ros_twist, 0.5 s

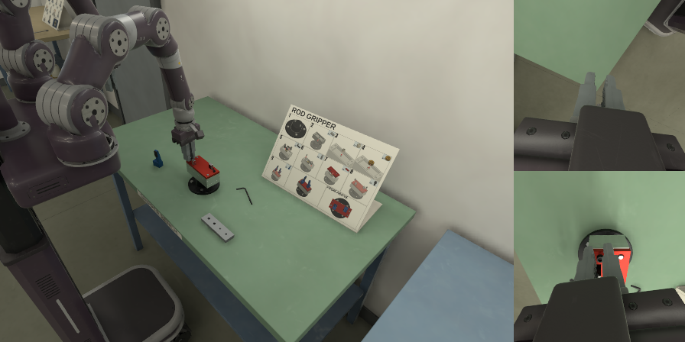R 409 -20 906, 0 -1 -100, 98 19 0, 13. L 309 341 1080, 0 -1 -100, -93 -36 1, 13. Base. Camera -69 -892 1602, 54 57 -62, 74 -67 3

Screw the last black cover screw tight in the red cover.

right_twist: {linear: {x: -0.012, y: -0.013, z: 0.001}, angular: {x: 0.03, y: 0.02, z: 2.22}}
right_gripper: {position: 0.013}
left_twist: {linear: {x: 0.000, y: 0.000, z: 0.000}, angular: {x: 0.00, y: 0.00, z: 0.00}}
left_gripper: {position: 0.013}
cmd_vel: {linear: {x: 0.000, y: 0.000}, angular: {z: 0.000}}
